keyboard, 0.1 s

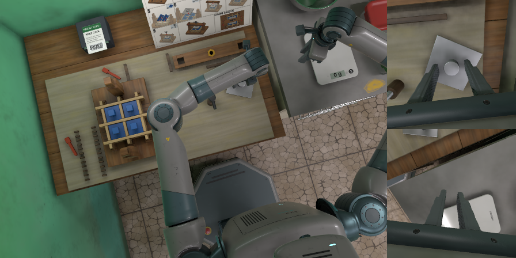R 405 1033 371, 0 100 0, 26 0 96, 24. L 199 1163 306, 0 100 0, 95 0 31, 57. Base. Camera 1199, 0 100 10, 100 0 0

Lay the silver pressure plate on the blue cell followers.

-
